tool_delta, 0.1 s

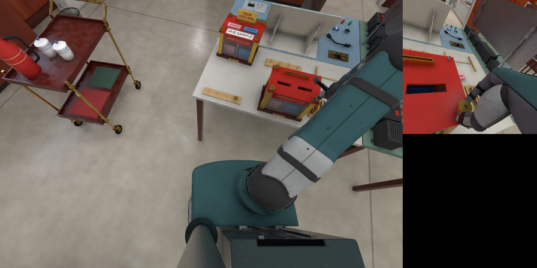R 576 709 510, -9 97 21, 87 -2 49, 12, tips 15 26 125, 16 62 126, 7 45 62. Base. Head 0 66. Camera 1716, 0 91 41, 100 0 0

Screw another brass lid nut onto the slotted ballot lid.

R501501499495494488502t500498500i500502500m500500500 B500500500
